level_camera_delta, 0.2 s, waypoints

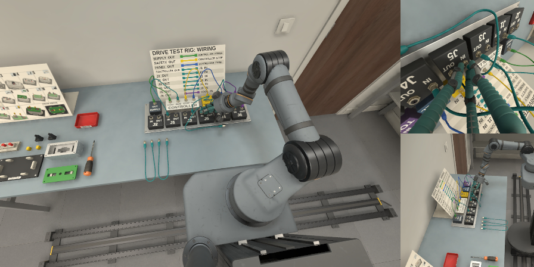R 21 837 592, -60 76 27, -72 -36 -59, 17. Base. Head -8 62. Camera 907, 0 88 47, 100 0 0

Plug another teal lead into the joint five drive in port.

R500501500499500499483 E499500
